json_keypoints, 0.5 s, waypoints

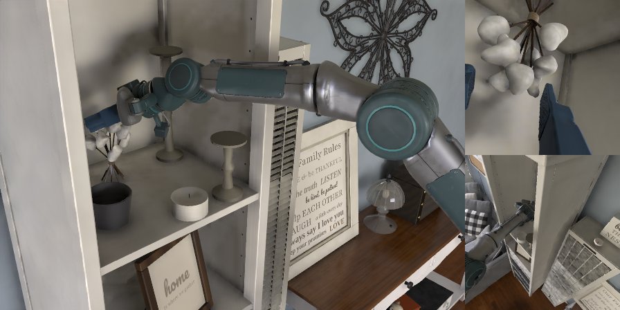R 850 -364 1558, 85 -23 -47, 29 95 7, 86. Camera 536 571 1960, 2 -90 -44, -100 -4 3
{"arm": {"points": [747.2, -336.7, 1614.1, 834.2, -414.6, 1554.4, 865.1, -313.5, 1561.3]}}

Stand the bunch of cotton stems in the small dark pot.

{"arm": {"points": [753.5, -338.2, 1608.3, 840.1, -416.4, 1548.5, 871.2, -315.3, 1555.2]}}
